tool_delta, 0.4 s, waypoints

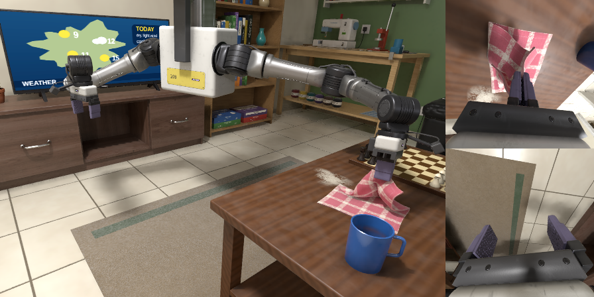R -510 308 1095, 0 100 0, -84 0 54, 94. L 441 337 698, -8 98 -20, -66 -21 -73, 2. Camera 437, 2 37 93, 100 -4 0

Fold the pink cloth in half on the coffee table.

R500500500500500500500 L498516519506502500498
